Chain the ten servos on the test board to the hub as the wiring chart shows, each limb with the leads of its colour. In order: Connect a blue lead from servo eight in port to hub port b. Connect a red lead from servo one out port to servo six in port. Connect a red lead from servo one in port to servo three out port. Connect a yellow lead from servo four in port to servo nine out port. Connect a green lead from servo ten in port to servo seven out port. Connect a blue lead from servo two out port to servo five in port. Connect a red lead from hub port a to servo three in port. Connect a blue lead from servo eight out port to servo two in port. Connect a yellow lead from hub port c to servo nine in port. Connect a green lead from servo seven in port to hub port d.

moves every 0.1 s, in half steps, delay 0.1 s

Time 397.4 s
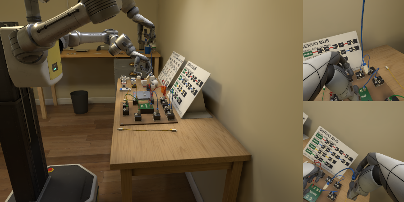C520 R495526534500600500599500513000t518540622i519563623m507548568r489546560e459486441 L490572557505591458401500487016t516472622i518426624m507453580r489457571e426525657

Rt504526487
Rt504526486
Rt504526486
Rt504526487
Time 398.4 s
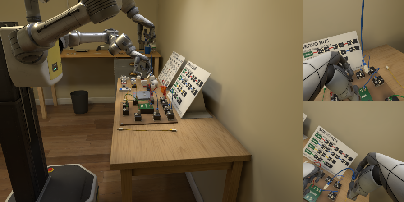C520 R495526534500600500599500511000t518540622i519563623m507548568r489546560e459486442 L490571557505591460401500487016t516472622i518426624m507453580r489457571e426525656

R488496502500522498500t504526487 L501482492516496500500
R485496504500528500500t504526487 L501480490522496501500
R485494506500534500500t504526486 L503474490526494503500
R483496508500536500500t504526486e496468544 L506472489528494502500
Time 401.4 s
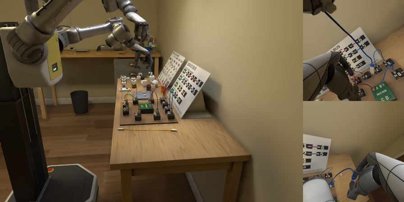C520 R488523540500600500578500437000t518540622i519563624m507548568r489546560e448459469 L490564558503600502403504478016t516472622i518426624m507453580r489457571e440506638

R507494493500492500500 L491520523475506503500
R507494491500488498500 L497516522471508502500
R505494491500482498500 L501512520466508502500
R506496489500478500500 L504510517463510503500
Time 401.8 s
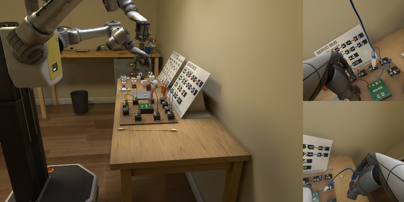C520 R490522538500600500581500441000t518540622i519563624m507548568r489546560e448459467 L488568563501599487402499482016t516472622i517426624m507453580r489457571e432512649

R506498489500472500500 L504510517461510503500e444530557
R506500487500470500500 L504512515459510503500
R504502486500466500500 L504512515459510503500
R504502486500462500500 L506512515461510503500
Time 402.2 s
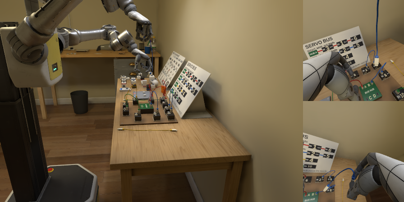C520 R492522537500600499590500457000t518540622i519563624m507548568r489546560e449461460 L489571565498592462401493490016t516472622i517426624m507453580r489457571e421519660

R504504484502460500500e513532447 L506512515461510503500
R504504486502458500500 L506512513461510503500
R506504487502458500500 L507512511464508501500
R508504489500460500500 L505510507469506502500
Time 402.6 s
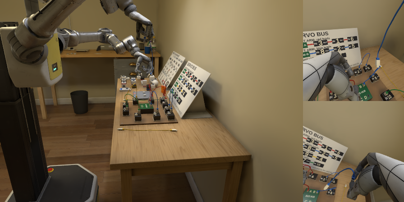C520 R493523534500600499599500484000t518540622i519563624m507548568r489546560e450466450 L490573568492579439401489500016t516472622i517426624m507453580r489457571e412525667

R507504491500460500500 L502508500476504501500
R507504491502460500500 L503506496482504500500
R507504493502460500500 L501504490488502500500
R507502493502460500500 L502502486492502501500
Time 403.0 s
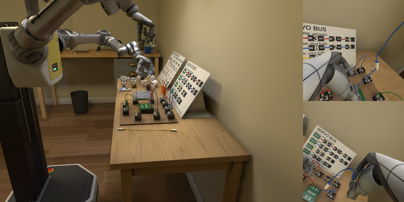C520 R495524533500600499599500513000t518540622i519563624m507548568r489546560e451471441 L491575568488567427401489506016t516472622i517426624m507453580r489457571e409528669

R509504495502460500500 L500502484494502501500
R509504495502460500500e499520474 L500502486494502499500
R508504499500458500500 L500504486494502499500
R508502499500458500500 L500502486494500501500
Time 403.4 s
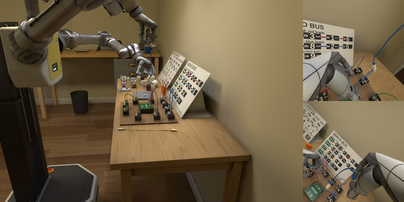C520 R497525532500600499591500541000t518540622i519563624m507548568r489546560e451476434 L492575565487563423401489508016t516472622i517426624m507453580r489457571e410530668

R508504501502460500500 L500502484494500501500
R508504501502460500500 L500504484494502499500
R508504503502460500500 L500504484494502499500
R507502505500460500500 L500502486
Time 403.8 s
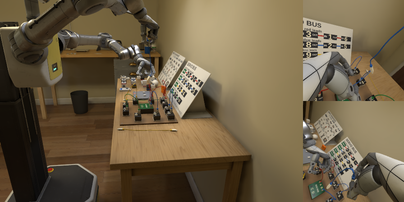C520 R499526533500600499575500566000t518540622i519563624m507548568r489546560e452480431 L492576562486559421401489509016t516472622i517426624m507453580r489457571e412533667

R507502507500460500500 L500502486496500501500
R507502507500460500500 L500502486494502501500
R505504507502462502500 L500502488
R505504507502466500500 L499502490496500499500
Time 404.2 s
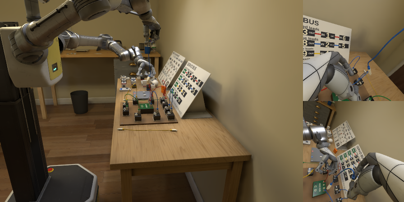C520 R501527534500600499554501584000t518540622i519563624m507548568r489546560e454484431 L493577560485556419401488510016t516472622i517426624m507453580r489457571e413535666

R503504504500472500500 L497500492
R501500504500476500500e512510516 L497500496498500500500
R499500504500480500500 L496498497
R499500504500484500500
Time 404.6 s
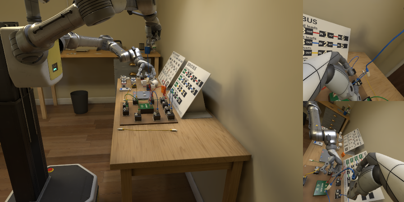C520 R502528536500600499535501594000t518540622i519563624m507548568r489546560e456487433 L493577558485555418401489511016t516472622i517426624m507453580r489457571e413537666

R500500502500490500500
R500498500500494500500
hold
hold
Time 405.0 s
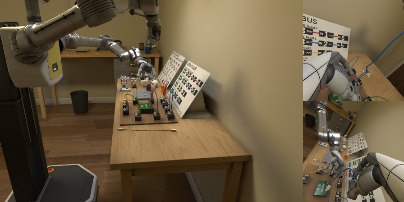C520 R503529536500600499526501597000t518540622i519563624m507548568r489546560e457489435 L493577558485555418401489511016t516472622i517426624m507453580r489457571e413537666

hold
hold
hold
hold
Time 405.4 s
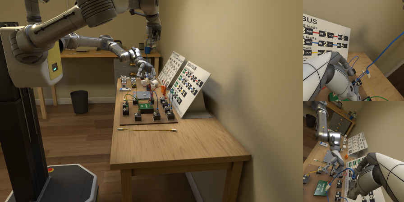C520 R503528536500600499526501597000t518540622i519563624m507548568r489546560e457489435 L493577558485555418401489511016t516472622i517426624m507453580r489457571e413537666

hold
hold
hold
hold
L501498490498504500500e515486492
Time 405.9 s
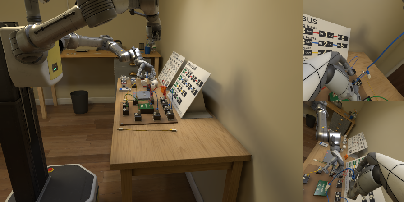C520 R503528536500600499526501597000t518540622i519563624m507548568r489546560e457489435 L493577558485555418401489511016t516472622i517426624m507453580r489457571e413537666

L505498478496508497500e524486485
L511498463492512497500e538484475
L510498451490512497500e542486469
L507494448492510497500e540492469
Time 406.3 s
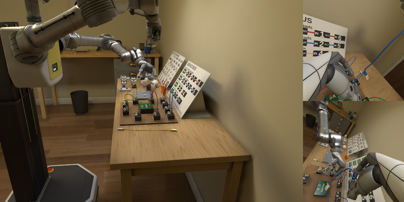C520 R503528537500600499526501597000t518540622i519563624m507548568r489546560e457489435 L494577555481552417402490516016t516472622i517426624m507453580r489457571e417535663

L500490456496508499500e529500476
L496492469e521510481
R496498499 L495490479e509508491
Le505508495
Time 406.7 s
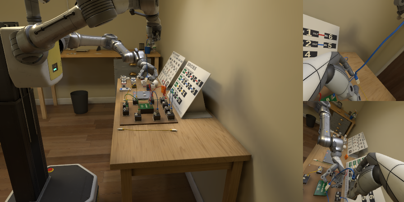C520 R503528536500600499526501597000t518540622i519563624m507548568r489546560e457489435 L495576546476549416403491522016t516472622i517426624m507453580r489457571e423534659

hold
hold
L496500497
hold
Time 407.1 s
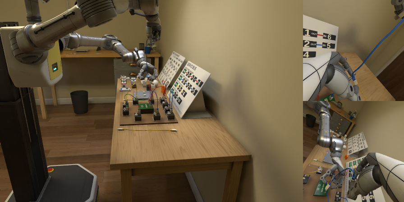C520 R503529536500600499526501597000t518540622i519563624m507548568r489546560e457489434 L495575545477549416403492522016t516472622i517426624m507453580r489457571e423535658

hold
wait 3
L496500497
hold
hold
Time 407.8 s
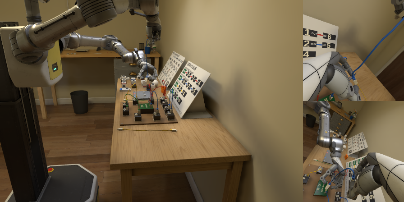C520 R503529536500600499526501597000t518540622i519563624m507548568r489546560e457489434 L495576545477549416403492522016t516472622i517426624m507453580r489457571e423536658

hold
L496498497t500497500i500504500
Lt501496500i501505500
Lt501496500i501505500
Lt501496500i501505500
Lt500496500i500505500
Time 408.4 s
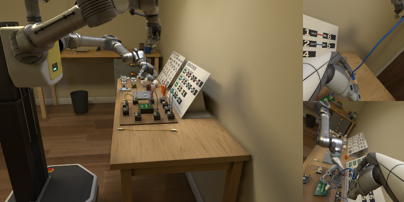C520 R503529536500600499526501597000t518540622i519563624m507548568r489546560e457489434 L495576545477549416403492522010t517468622i518431624m507453580r489457571e423536658

Lt500496501i500505500
Lt500496501i500505500
Lt501496500i501505500
Lt501495498i501505498
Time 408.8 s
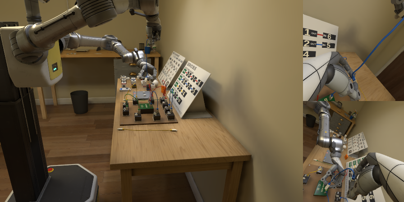C520 R503529536500600499526501597000t518540622i519563624m507548568r489546560e457489434 L495576545477549416403492522003t517464623i519436624m507453580r489457571e423536658

Lt502485494i503514492m500500497r500500498
Lt503476489i505522485r500500497
Lt503474487i505525483m500500496r500500497
Lt503473487m500500497r500500497
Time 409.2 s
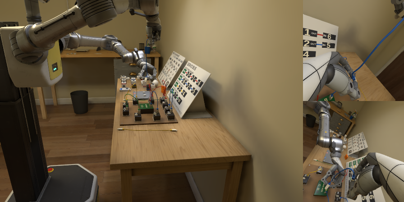C520 R503529536500600499526501597000t518540622i519563624m507548568r489546560e457489434 L495576545477549416403492522000t518462622i519438623m507453577r489457568e423536658

Lt503473487m500500497r500500497
Lt503473487m500500497r500499497
Lt503474487m500500497r500499497
Lt503474487m500500497r500499497
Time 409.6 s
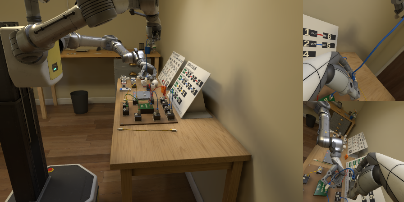C520 R503529536500600499526501597000t518540622i519563624m507548568r489546560e457489434 L495576545477549416403492522000t518461622i519438623m507452574r489456565e423536658

R498502498500502500500 L498496498t503474487m500500497r500499497
R499508496502504502500 L500496500504498499500t503474487m500500497
R501518492503512504500 L506494501508496497500t503474487m500499497r500499498
R506528489505520505500 L510492501512494498500t503474487r500499499
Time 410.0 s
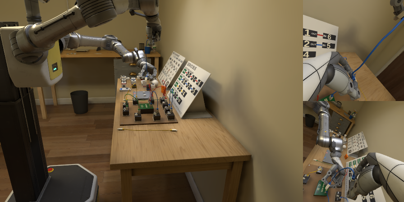C520 R503529536499600500527500596000t518540622i519563624m507548568r489546560e457489434 L495575545477550416403492522000t518462622i519438623m507452570r489455561e423536658

R506540485509528505500 L518486504516492498500t503474487r500499499
R506548483511532508500 L521484507520490499500t503474487
R507552481511536509500 L523484507523488497500t503474487
R509554481511536509500 L523484507523488497500t503474487i505524484
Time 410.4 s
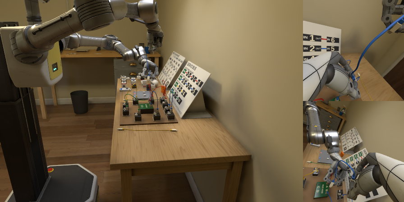C520 R504537534495600505544497590000t518540622i519563624m507548568r489546560e456492429 L499574546482559421402491516000t518462622i519438623m507451568r489454560e425535657

R508554483511536509500e495522477 L523484507523490497500t503474487
R509556481511536509500 L523484507523490497500t503474487
R508554483511536508500 L521484507523490497500t503474487
R507556481511536508500 L521484507525488497500t503474487
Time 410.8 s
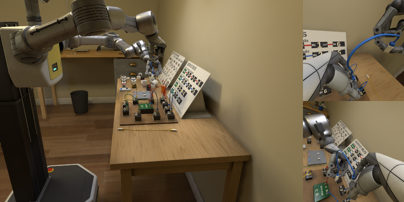C520 R506548531491598515566495575000t518540622i519563624m507548568r489546560e455496424 L505572548489571430401491506000t518462622i519438623m507451568r489453560e428531654

R507554481511538508500e500528488 L523484507525488497500t503474487e525466475
R508556483511538509500e502548484 L523484507523490497500t503474487e526466473
R508554483511536509500e504558484 L523484507523490497500t503474487e522468473
R508556483511536509500e504562486 L523486507523488497500t503474487
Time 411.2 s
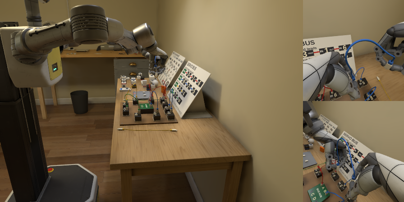C520 R508560527490596525584495555000t518540622i519563624m507548568r489546560e454504420 L510569550495582442400492497000t518461622i519438623m507451568r489453560e432524650

R506554483511536508500e502558488 L523484507525488497500t503474487
R504554482511538508500e501558490 L523484507525490497500t503474487
R506556485511536509500 L522486505523490497500t503474487
R506562485511534509500 L521494507521490497500t503474487
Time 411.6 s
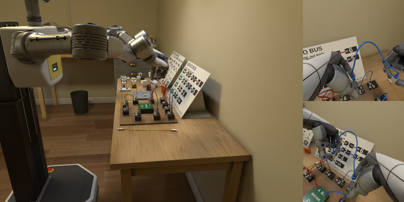C520 R511573524492593536596498528000t518540622i519563624m507548568r489546560e454518416 L516567553501591458401495488000t518461622i519438623m507451568r489453560e438517643

R506570489509528507500 L517510506518492498500t503474487
R503578490505522505500 L514526504514494498500t503474487
R501588494504512503500 L508546503508496499500t503474487
R498598498502506500500e499570508 L502564502504498499500t503474487
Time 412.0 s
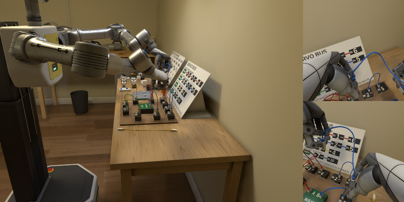C520 R512588522494590542599502510000t518540622i519563624m507548568r489546560e454532416 L520570554504595469402498482000t518461622i519438623m507451568r489453560e441518639

R498598500 L500564502t503474487
R496588501 L498554502t503474487
R496572501 L498532502t503474487
R496554499 L496516499t503474487e505508495
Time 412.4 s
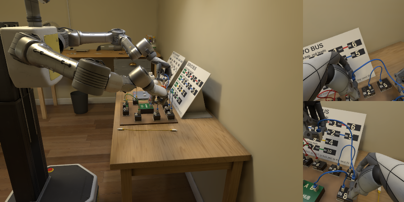C520 R512605521494590543600502509000t518540622i519563624m507548568r489546560e453542417 L521581554504595470402499482000t518461622i519438623m507451568r489453560e441525638

R498538500 L496504499t503474487
R498524500 Lt503474487
R500510502 L498498502t503474487
R498502502 Lt503474487
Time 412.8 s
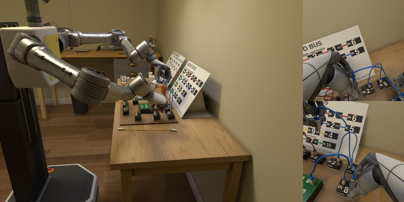C520 R512614521495590543600502509000t518540622i519563624m507548568r489546560e452550418 L520584554505595470402499481000t518461622i519438623m507451568r489453560e441526638

Lt503473487
Lt503473487
Lt503474487
Lt503474487
Lt503474487
R498498502 L500498502t503473487
Lt503473487
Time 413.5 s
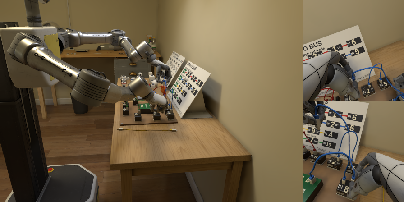C520 R512615521495590543600502508000t518540622i519563624m507548568r489546560e452550418 L521584554505595470402499482000t518461622i519438623m507451568r489453560e441526638

L498498502t503474487
Lt503474487
Lt503474487
R498500500498502500500 Lt503473487
R498508498498508500500 L498498502t503473487
R498516498498512500500t507526486i505476486 Lt503473487
